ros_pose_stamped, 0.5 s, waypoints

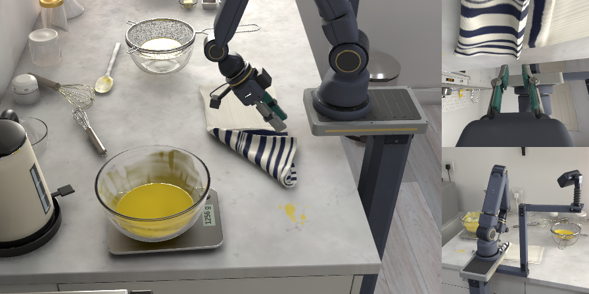R 256 32 75, -63 10 -77, -17 -99 1, 27. Camera 441 1156 879, -4 -79 -62, -100 4 0
pose: {position: {x: 0.2564, y: 0.0321, z: 0.0748}, orientation: {x: -0.938, y: 0.082, z: 0.336, w: 0.027}}
gripper: {position: 0.0270}

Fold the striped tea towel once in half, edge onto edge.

pose: {position: {x: 0.2545, y: 0.0237, z: 0.0733}, orientation: {x: -0.933, y: 0.107, z: 0.341, w: 0.041}}
gripper: {position: 0.0300}
